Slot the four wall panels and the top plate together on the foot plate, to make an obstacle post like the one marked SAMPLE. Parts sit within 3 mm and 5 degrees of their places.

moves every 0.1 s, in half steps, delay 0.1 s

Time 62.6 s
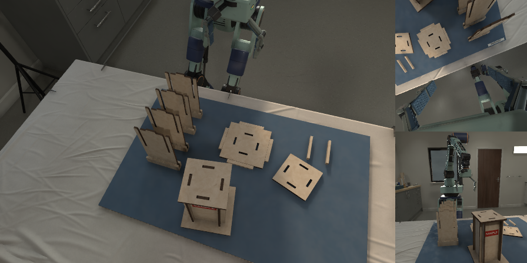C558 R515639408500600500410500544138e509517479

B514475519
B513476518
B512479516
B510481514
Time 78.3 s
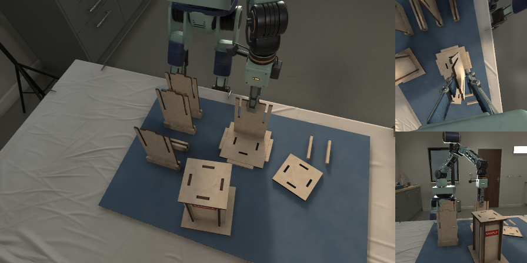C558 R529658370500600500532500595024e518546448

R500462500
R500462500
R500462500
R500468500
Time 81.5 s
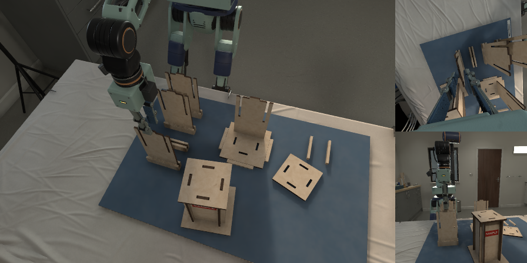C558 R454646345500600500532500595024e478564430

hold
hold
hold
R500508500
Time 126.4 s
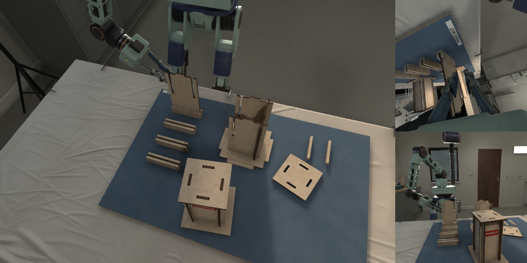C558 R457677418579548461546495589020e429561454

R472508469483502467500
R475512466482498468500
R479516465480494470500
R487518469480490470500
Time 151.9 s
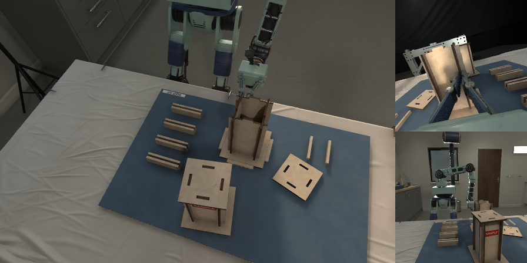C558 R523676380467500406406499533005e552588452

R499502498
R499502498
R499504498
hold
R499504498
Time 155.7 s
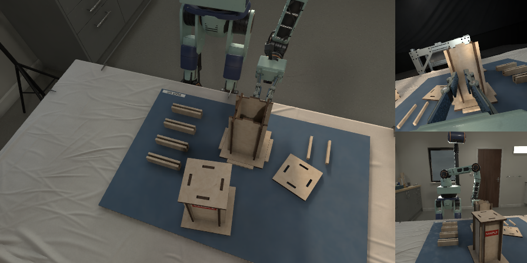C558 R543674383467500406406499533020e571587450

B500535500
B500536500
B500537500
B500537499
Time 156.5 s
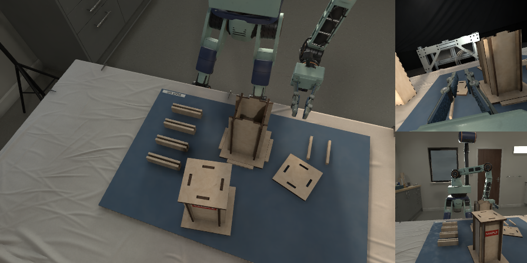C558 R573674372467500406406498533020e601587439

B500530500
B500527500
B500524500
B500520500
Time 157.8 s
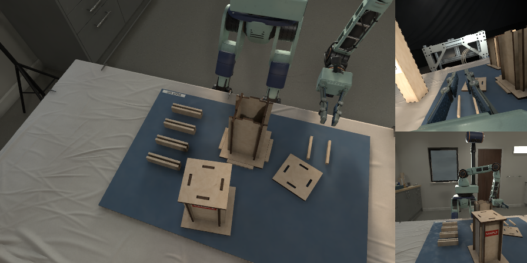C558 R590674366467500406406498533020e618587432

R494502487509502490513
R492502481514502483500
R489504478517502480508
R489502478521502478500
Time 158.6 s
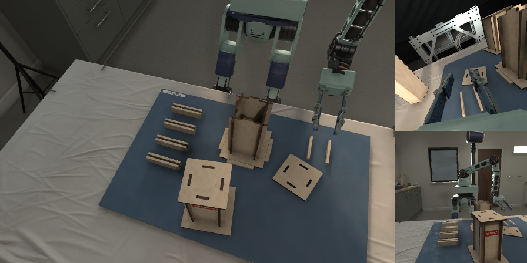C558 R586675358468530410409516537047e603566425

R488504486519502476507
R488504486519502476500
R488506486519502476507
R488506486519504476500
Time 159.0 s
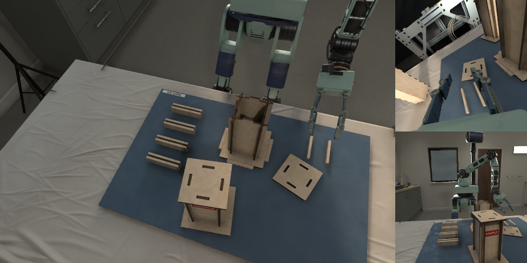C558 R583676355474547416413527542059e592555423

R490506485519504476507
R489508483518502477500
R486508480521502478507
R486508477521504478500
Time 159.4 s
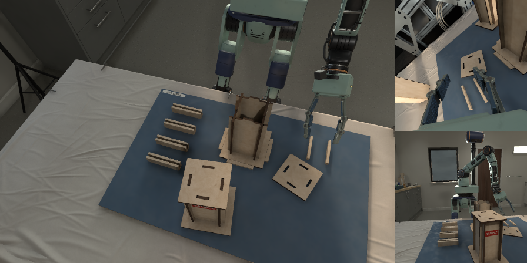C558 R581678351481563424420535549072e580548422

R485506476519504476507
R482508476521502478500
R480508473521502478507
R477510470522502479500
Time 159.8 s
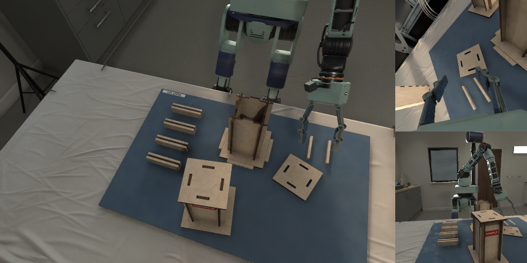C558 R577679346491576436428540557084e567545420

R476512471523500481507
R476514471524498482500
R476516471527498485507
R480516473528496487500
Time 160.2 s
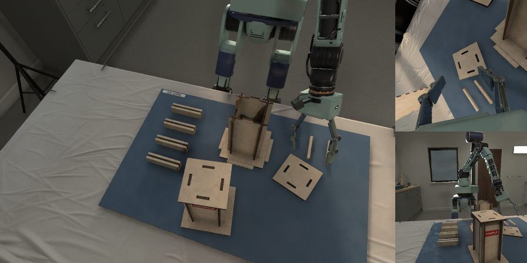C558 R571682339502587451433538564096e561547417

R485516476528492490507
R486520480527492495500
R493524482527490498507
R494526484527488504500
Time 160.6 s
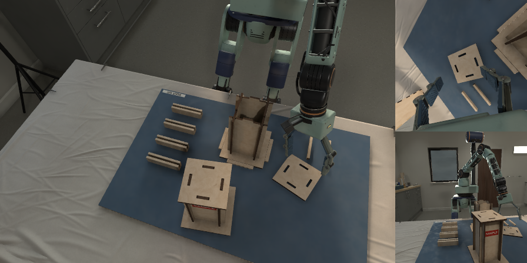C558 R568686334510595471432528568109e567557412

R494526487526490507507
R497524490526490509500
R491522492523490512508
R491518495517492512500
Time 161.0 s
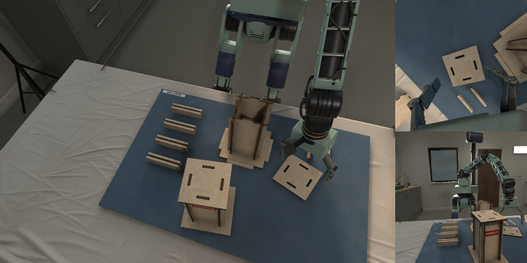C558 R567692331506599492425510566121e571572406

R493512498513496510500
R497504500507498505500
hold
R497500500
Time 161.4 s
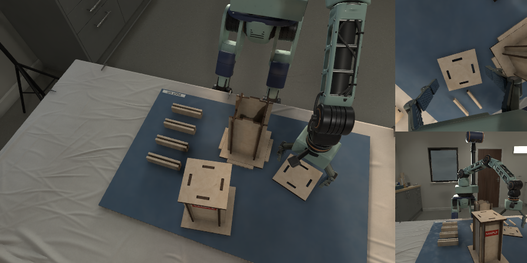C558 R566694330500600500423500564126e572577405

hold
hold
hold
R503506500
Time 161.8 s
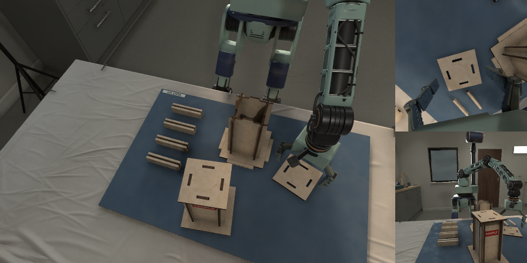C558 R565694330500600500423500564126e572577405

R504512499
R504518499
R502524499
R499524498498500501500
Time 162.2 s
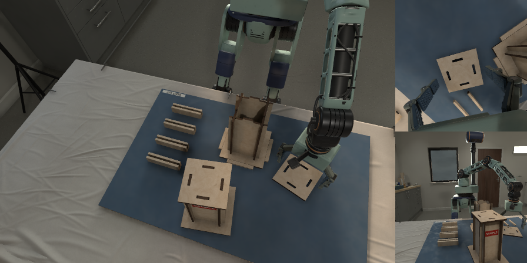C558 R566698330500600500423500564126e572580404

R500522500
R501520502
R500516500
R500514500
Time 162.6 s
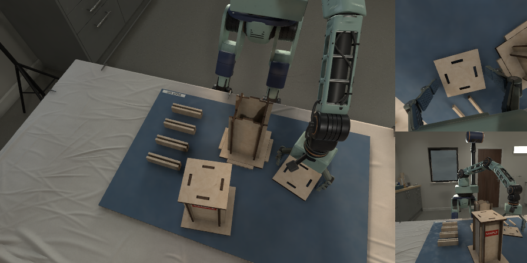C558 R566702330500600499423500564126e572583403

R500512500
R500510500
R500506500
hold
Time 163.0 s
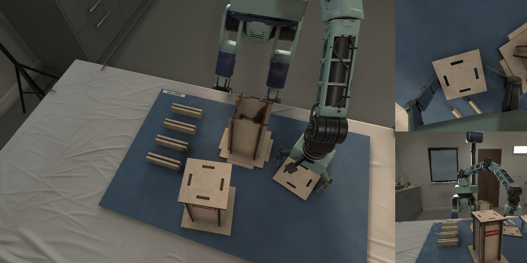C558 R566704330500600500423500564126e572585403

R500500500
hold
hold
R500500500500500500474
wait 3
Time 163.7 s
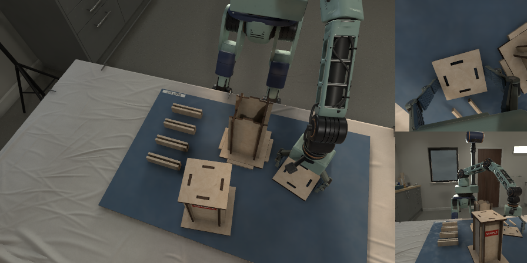C558 R566704330500600499423500564116e572585403

hold
hold
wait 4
R500498500
R500492500
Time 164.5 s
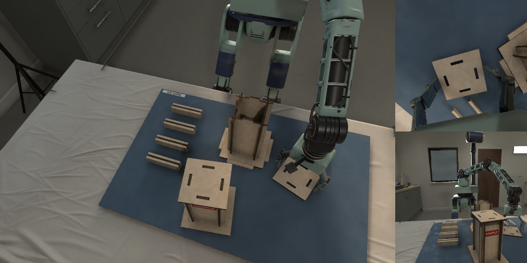C558 R566704330500600499423500564115e572584403

R500484500
R501476502
R501458502501496502500
R500438500501494502500
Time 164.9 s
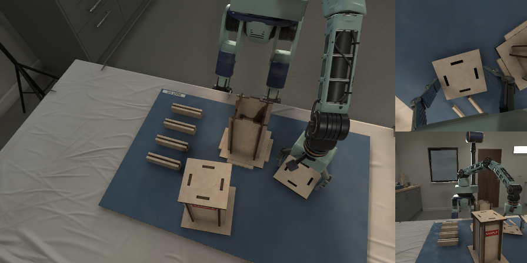C558 R566698330500600499422500563115e572580404

R498430501502494499500
R497432503502492499500
R497434505500492500500
R498434507500492500500
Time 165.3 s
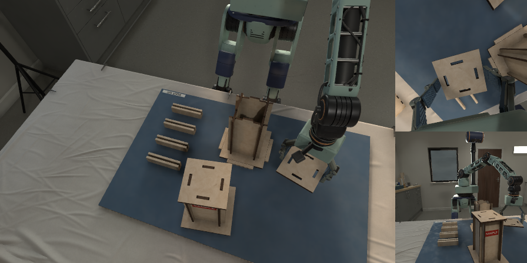C558 R566681331500600499418501558115e572569407

R496434508503492500500
R495434509503490500500
R495434509500490500500e501458520
R495432509500492500500e502460522
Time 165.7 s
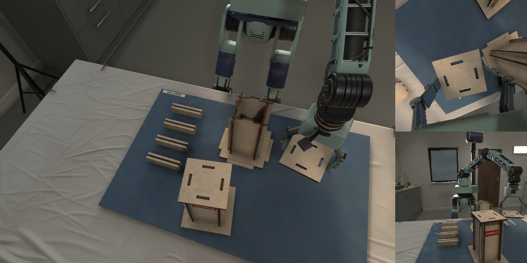C558 R565669333500600499415501552115e571559412

R492434512501492502500
R490436513501492502500
R488438517502492499500
R485438520502492499500
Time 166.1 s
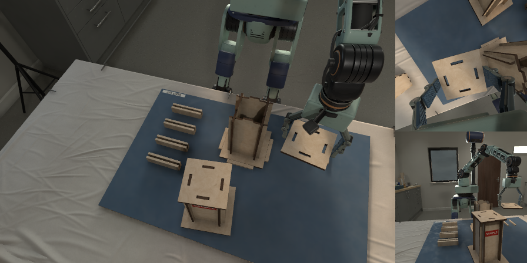C558 R563654336500600500412500547115e570550417

R481444524500490500500
R473450527500488500500
R461464535501490502500
R450478537503492500500
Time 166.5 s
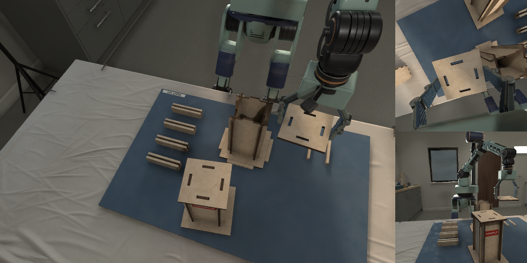C558 R557644342500600499408500540115e567540424

R447486536503494500500
R444490536500494500500
R443494537500494500500
R443496537501496502500
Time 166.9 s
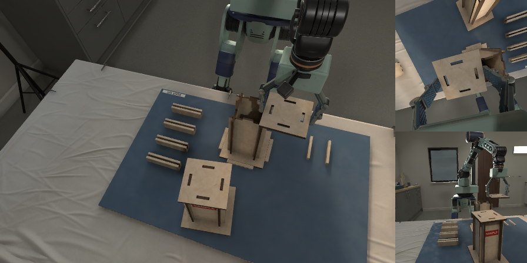C558 R544641351501600499406501535115e561534429

R444498536501496502500e484484516
R444502536500496500500e483486514
R446512535
R450522531501498502500
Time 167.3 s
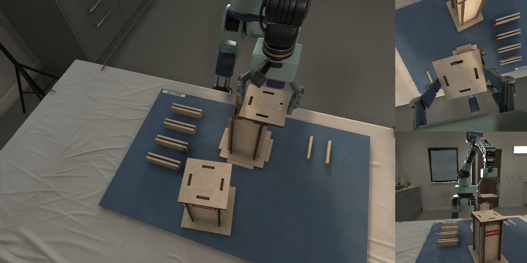C558 R532642359501600499405501533115e556530432

R468528521
R485528510
R495518504
hold
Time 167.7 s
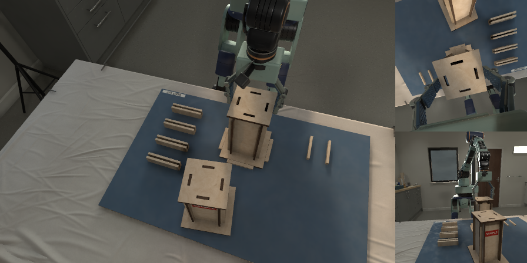C558 R527648362500600500405500532115e555531431

hold
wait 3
R502502499499500498500
R502504499
R500506500
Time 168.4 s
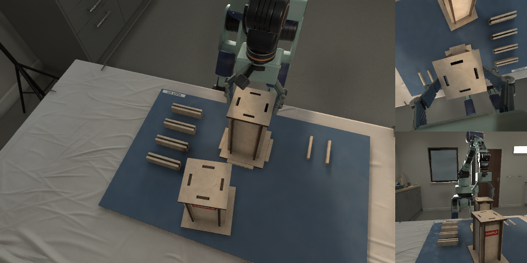C558 R528648362500600500405500532115e554531430

R500508500
R500506500
R500504500
R500504500
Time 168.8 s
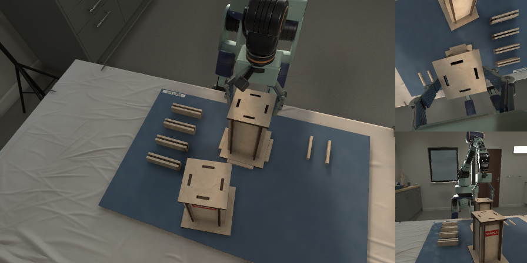C558 R528649361500600500405500532115e554532430

hold
R500502500
R500502500
R500504500
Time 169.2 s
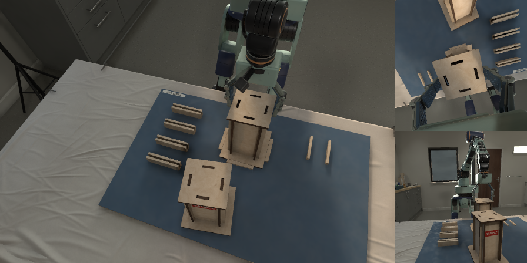C558 R528650362500600500405500532115e554532430

hold
R500502500
R500504500
R500504500
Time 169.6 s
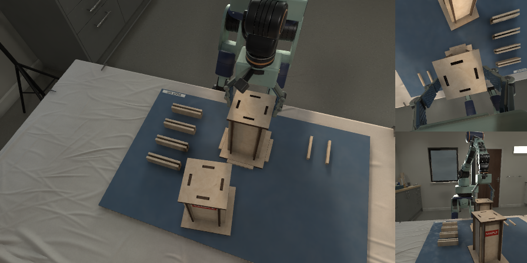C558 R528651361500600500405500532115e554532429

R500504500
hold
R500502500
R500502500
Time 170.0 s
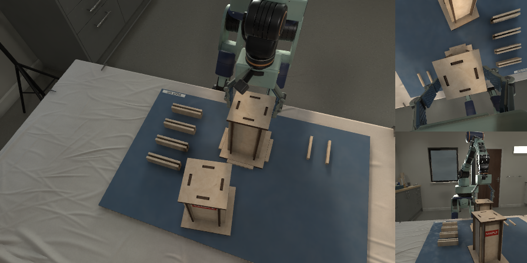C558 R528652361500600500405500532115e554533429

R500502500
hold
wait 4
R501502502
R501504502
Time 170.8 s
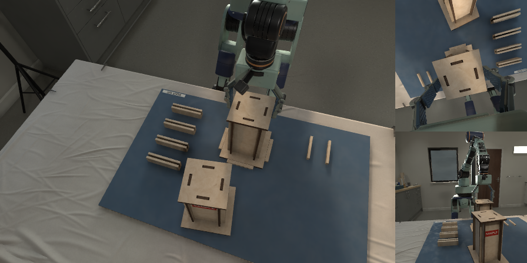C558 R528652361500600499405500532115e554533429

R501506502
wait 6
R500504500
R500502500499500498523
hold
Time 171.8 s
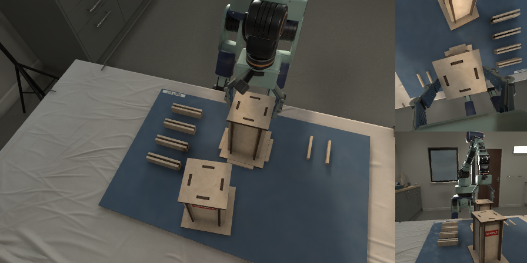C558 R528652362500600499405500532116e554533429

hold
R500500500
hold
hold
